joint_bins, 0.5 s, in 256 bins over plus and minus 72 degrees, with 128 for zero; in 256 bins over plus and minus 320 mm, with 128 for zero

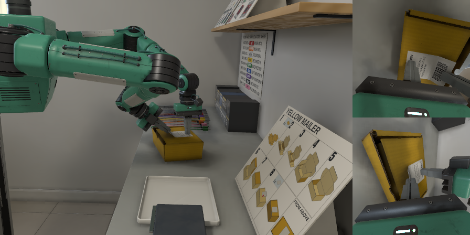R joints 85 14 -115 113 23 -86 25, 571 7 93, 79 1 -62, 62 0 79, 1. L joints 98 7 -121 74 105 -62 -28, 660 2 83, 4 0 -100, -100 0 -4, 0. Torso joints 652. Base. Camera 278 -1143 457, 27 93 -25, 96 -27 3

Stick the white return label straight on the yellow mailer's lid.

128 128 128 132 128 124 129 21 126 127 128 126 128 128 127 0 128 128 128 128
